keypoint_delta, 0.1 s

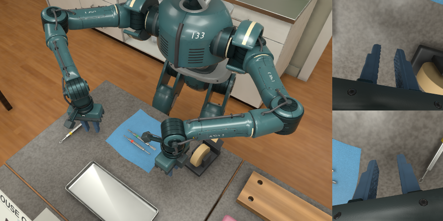R -283 824 577, 1 100 -2, -99 1 12, 28. L 10 796 397, -1 100 0, 62 0 78, 22. Base. Camera 877, -1 78 62, 100 1 0

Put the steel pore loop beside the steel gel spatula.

R455500512495500487501500513 L500500500 B500500500
